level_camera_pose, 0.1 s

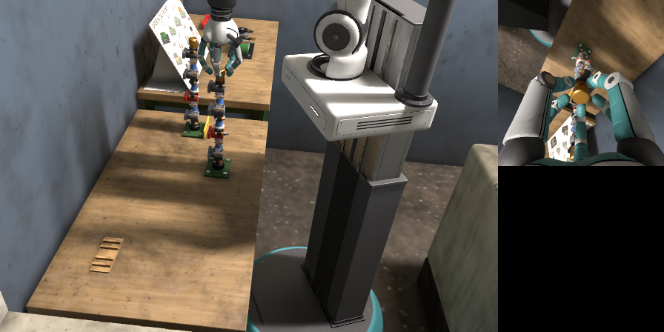R -51 576 1237, 0 100 0, -90 0 43, 40, tips 0 -28 147, 27 -9 146, 17 23 146, -16 22 147, -26 -9 147. Base. Camera 937, 3 60 80, 100 -6 0
R487644559500600500410500543040t500500500i500500500m500500500r500500500l500500500 B500500500

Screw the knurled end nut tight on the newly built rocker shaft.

R487644559500600500400500498040i501500500m501500501
